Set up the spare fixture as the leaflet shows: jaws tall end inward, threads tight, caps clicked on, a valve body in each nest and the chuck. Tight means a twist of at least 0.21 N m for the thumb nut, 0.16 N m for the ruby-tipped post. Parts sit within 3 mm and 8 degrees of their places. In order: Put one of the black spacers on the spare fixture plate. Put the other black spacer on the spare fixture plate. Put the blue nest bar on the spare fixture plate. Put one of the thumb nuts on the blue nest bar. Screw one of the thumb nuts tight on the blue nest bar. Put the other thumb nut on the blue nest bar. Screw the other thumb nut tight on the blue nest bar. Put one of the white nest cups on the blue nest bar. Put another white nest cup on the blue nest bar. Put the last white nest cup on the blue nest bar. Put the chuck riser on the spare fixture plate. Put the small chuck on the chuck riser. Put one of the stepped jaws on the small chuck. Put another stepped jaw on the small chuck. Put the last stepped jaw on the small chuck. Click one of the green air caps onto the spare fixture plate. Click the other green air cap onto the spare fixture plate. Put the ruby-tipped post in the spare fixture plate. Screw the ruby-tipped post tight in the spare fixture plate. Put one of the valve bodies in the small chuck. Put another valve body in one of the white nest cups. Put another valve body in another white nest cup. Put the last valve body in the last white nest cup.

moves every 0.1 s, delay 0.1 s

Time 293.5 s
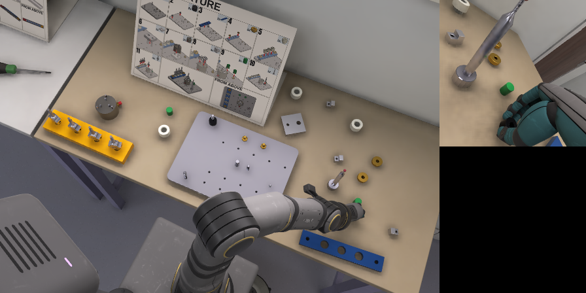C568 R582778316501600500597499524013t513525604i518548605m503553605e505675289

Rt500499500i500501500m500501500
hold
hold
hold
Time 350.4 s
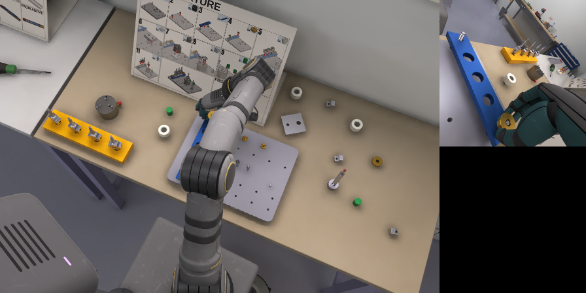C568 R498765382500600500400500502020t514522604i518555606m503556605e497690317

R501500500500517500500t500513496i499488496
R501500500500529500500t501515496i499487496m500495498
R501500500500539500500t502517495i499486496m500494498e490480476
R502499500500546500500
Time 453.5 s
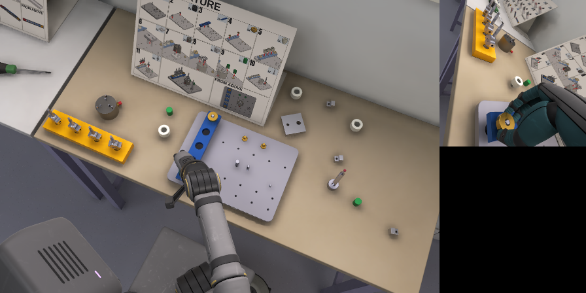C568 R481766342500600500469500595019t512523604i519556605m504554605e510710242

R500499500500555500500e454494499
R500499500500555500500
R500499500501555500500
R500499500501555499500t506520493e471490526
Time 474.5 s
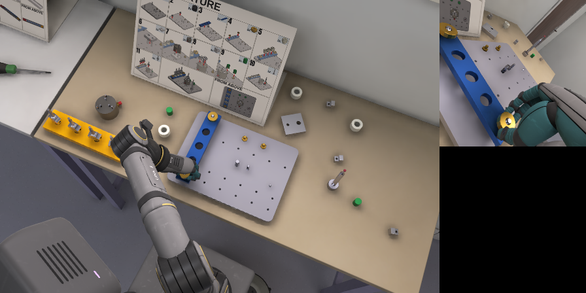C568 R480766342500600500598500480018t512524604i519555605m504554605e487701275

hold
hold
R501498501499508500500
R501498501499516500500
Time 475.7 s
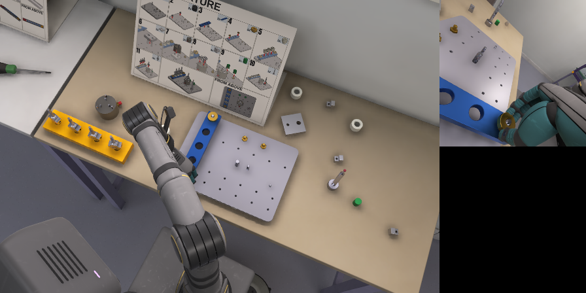C568 R480766342500600501574500433018t509524604i516556605m504554605e493703288

hold
R501499500499507500500t514539478i500475489
R501499500500513500500
R502499500500518500500
R502498501500519500500t514539478i497474488
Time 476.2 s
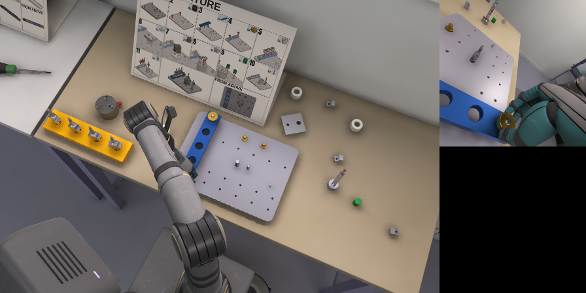C568 R480766342500600500568500427017t510525604i520555605m504554605e493704290

R503498501500515500500
hold
Rt517539478
hold
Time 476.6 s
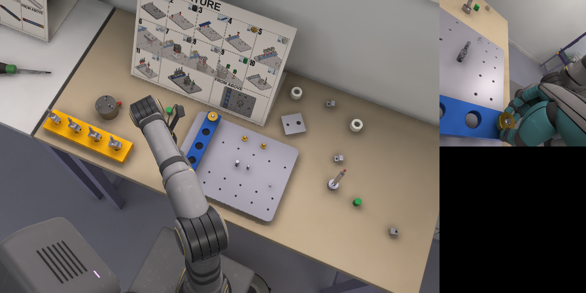C568 R480766342500600500557500418017t508525604i519555605m504553605e494704291

hold
Rt511522492i498486495m500494497
Rt499500500i500499500m500499500
Rt500499500i500501500m500501500
Rt501499500i500502500m500501500
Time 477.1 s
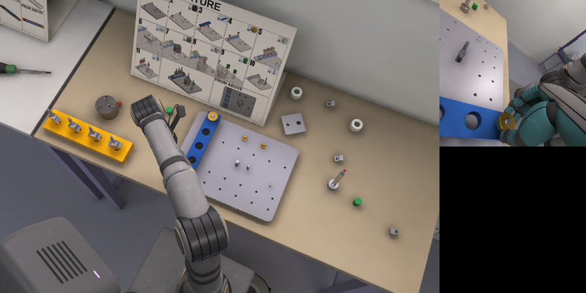C568 R480766342500600500556500417019t507523604i520556605m503554605e494704291

Rt502499500i500502500m500502500
Rt502498500i500503500m500502500
Rt504491500i499509500m500509500
Rt505485500i499513501m500515500
Rt504489500i499510500m500511500
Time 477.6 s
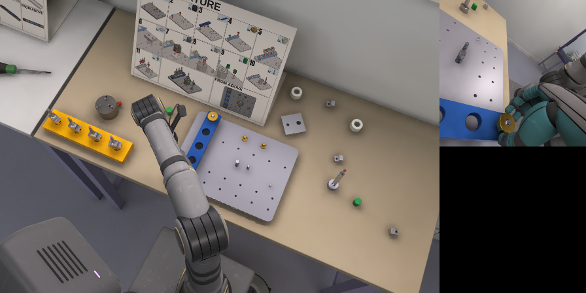C568 R481766342500600500556500417028t508519604i520561605m503559605e494704291

Rt502495500i499504500m500505500
Rt501500500i499499500
hold
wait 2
R501500500500493500500
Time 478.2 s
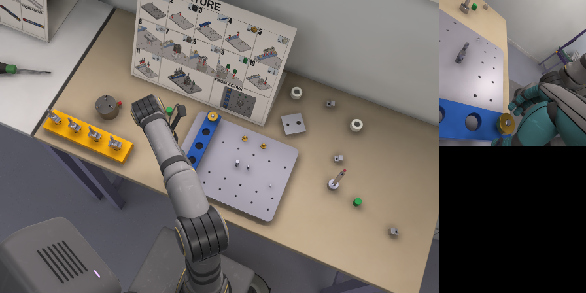C568 R481766342500600500556500417046t513510604i518568606m503569605e494704291

R501500500500483500500
R501500500500467500500
R500500500500453501500
R501500499500444500500
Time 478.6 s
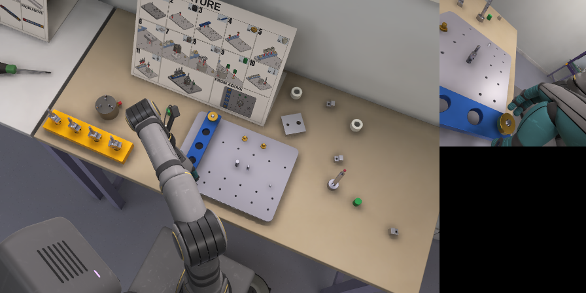C568 R481766342500600501577501437046t513510604i518568606m503569605e492703287

R501499499500439500500
R501499500500438499500
R500499500500440499500
R500499502500450499500
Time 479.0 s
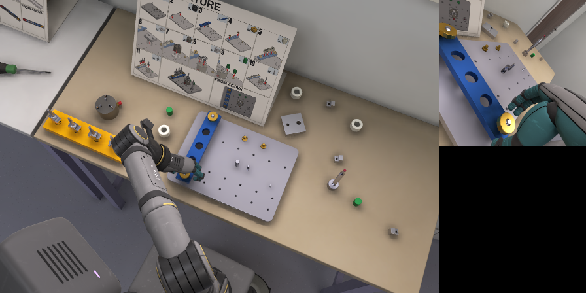C568 R480766342500600500600500500046t513510604i518568606m503569605e486701269

R500500503500463500500
R500500503500478500500
hold
hold
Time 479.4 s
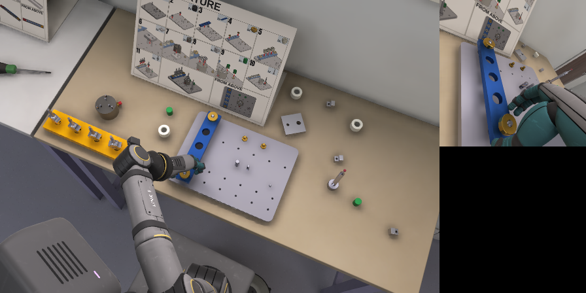C568 R480766343500600500595500532046t513510604i518568606m503569605e483702260

R501500501
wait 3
Rt500503500i500497500m500497500
Rt500506500i500495500m500495500
Ri500495500m500495500
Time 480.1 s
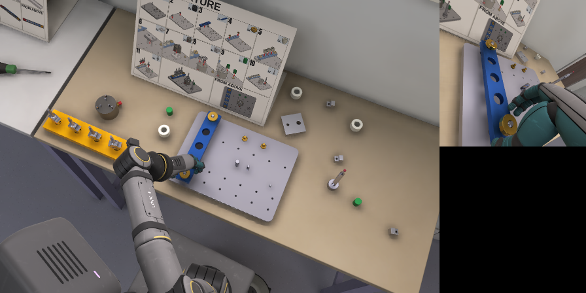C568 R480767343500600500594500533044t513511604i518567606m503568605e483703259

Rt500504500i500494500m500495500
Rt500504500i500494500m500495500
Ri500494500m500495500
Rt500504500i500494500m500495500
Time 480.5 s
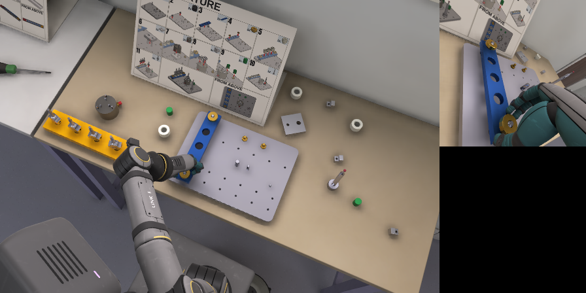C568 R480767343500600500594500533030t513517604i518559606m503560605e483703259

Ri500494500m500495500
Rt500504500i500494500m500495500
Rt500504500i500499499m500499499
Rt500504500m500500499
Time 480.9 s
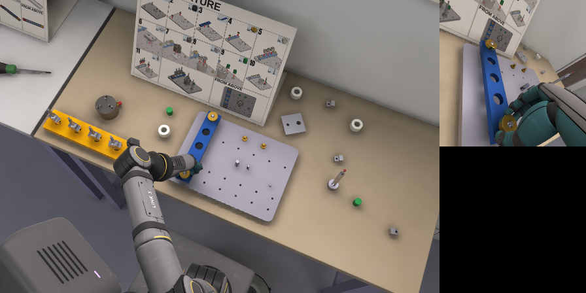C568 R480766343500600500594500533023t513521604i518555606m503557605e483703259

Rt499500500i500496499m500498499
Rt501515496i499485496m500492498
Rt503529488i499476491m500487496
R500499500500501500500t505539479i498471485m501484493
R500499499500505500500i500471485
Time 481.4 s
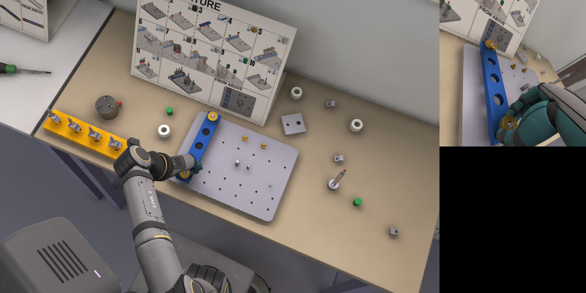C568 R480767343500600501594500533019t513523604i514553605m503555605e483703260

R501499498500510500500t505537480
R501499499500515501500
R501499499500520501500i498472486
R502499499499523501500
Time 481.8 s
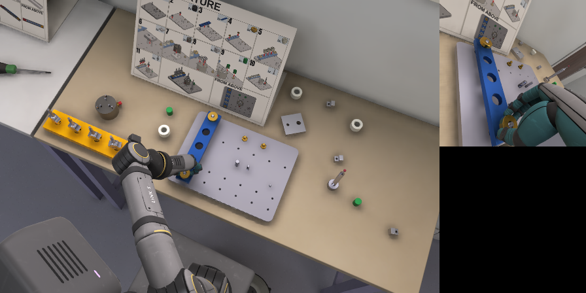C568 R480767343500600501597500523018t512524604i519552605m504556605e484702262

R502499499499524500500
R502499499499524500500
R501499498500524500500t510538480i498475487m499483493
R501499497500525500500
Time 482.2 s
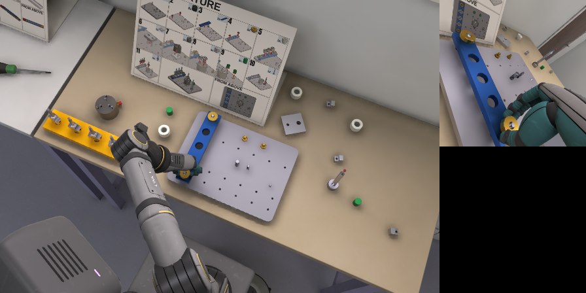C568 R480767344500600500600500497017t506523603i518550605m505557605e486701270

R501499497500525500500t514538479
R501499497500522500500
R501499497499518500500t517538479
R501499497499512500500
